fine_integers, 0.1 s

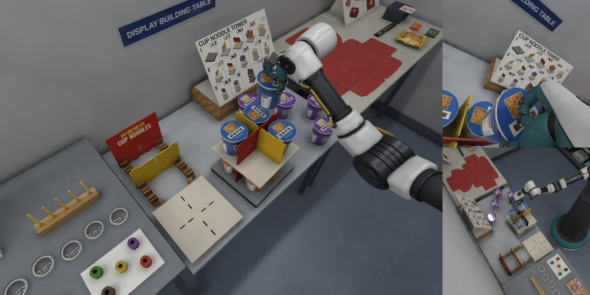R 576 -553 426, 0 0 -100, 81 -58 0, 45, tips 17 16 124, 20 35 72, 3 116 123, -10 41 66, -21 39 60. Base. Camera 401 96 975, 29 -52 -80, -88 -48 0
57647,-55323,42630,-27931,-14293,-36,4467,1688,1580,12434,1951,3512,7199,299,11581,12275,-985,4067,6607,-2143,3898,5971,0,0,0

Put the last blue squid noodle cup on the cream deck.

57764,-55271,42611,-27934,-14292,-13,2978,1681,3079,12222,1949,3519,7199,388,10356,12581,-987,4069,6575,-2081,3898,5919,2132,5595,-594
